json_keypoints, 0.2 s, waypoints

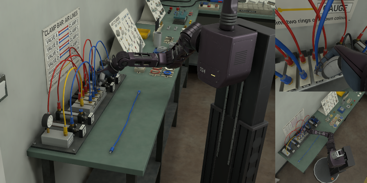R 358 -530 98, 56 21 -80, 15 -98 -15, 2, tips 13 27 105, 14 47 106, 6 37 53, -8 34 48, -17 32 45. Base. Camera 1131 990 924, -50 -74 -45, -84 55 3
{"arm": {"points": [291.4, -554.7, 194.0, 356.9, -519.0, 99.3, 360.1, -540.6, 96.0], "thumb": [13.3, 26.9, 105.0], "index": [13.5, 46.5, 105.7], "middle": [5.6, 36.6, 53.4], "ring": [-8.1, 34.4, 48.0], "little": [-17.2, 32.5, 45.2]}, "base": [0.0, 0.0, 0.000]}

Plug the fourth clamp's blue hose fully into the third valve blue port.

{"arm": {"points": [291.4, -553.7, 188.3, 356.3, -518.9, 93.0, 359.2, -538.5, 90.0], "thumb": [14.4, 49.4, 96.4], "index": [17.6, 25.8, 95.8], "middle": [5.5, 36.6, 53.2], "ring": [-7.9, 34.7, 47.2], "little": [-17.3, 33.3, 45.2]}}
